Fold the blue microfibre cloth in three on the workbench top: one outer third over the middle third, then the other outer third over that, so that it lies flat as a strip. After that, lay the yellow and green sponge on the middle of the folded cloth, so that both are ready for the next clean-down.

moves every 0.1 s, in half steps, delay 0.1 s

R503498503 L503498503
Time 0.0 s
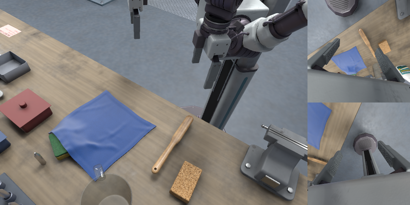C550 R487608433500600500482500598104e508537491 L541601363500600500518500402104e604530354

hold
L503498500
L504500498502500504500
L505500494503498505500
L509502489505498507500e520514489
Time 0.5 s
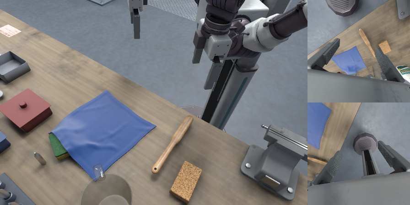C550 R487608433500600500482500598104e508537490 L542602362498600501518502402104e606531353

L512502486506498508500e526518488
R502500504 L513504485508498509500e531524482
L513506482509498511500e532530478
L513510482511500512500e537538476
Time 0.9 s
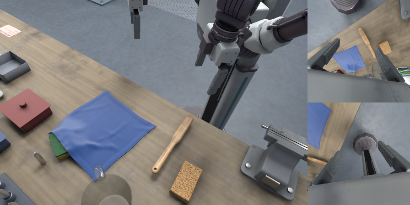C550 R487608433500600500482500598104e508537491 L544603358491599507519509402104e613536349

L514514481512500513500e539546473
L513518482514500515500e539552470
L512520484514502515500e537556469
L507526485514504517500e534564466
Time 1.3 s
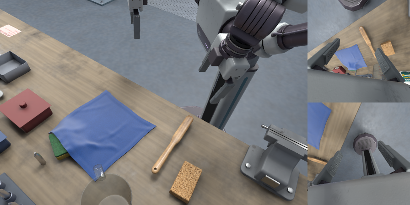C550 R487608433500600500482500598104e508537491 L546607354481597517517521404104e622547343

L504530490516506519500e530572465
L498532496517510517500
L492536501517512517500
L485536505516514519500e504582461
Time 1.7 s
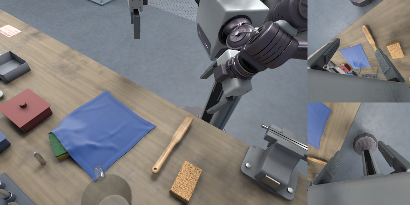C550 R487608433500600500482500598104e508537491 L545614352470590531507534406104e628564336

L480538511513518519500e494584461
L475536520513520519500e482582463
L468534528513524519500e473580464
L461532533510528519500e459574465
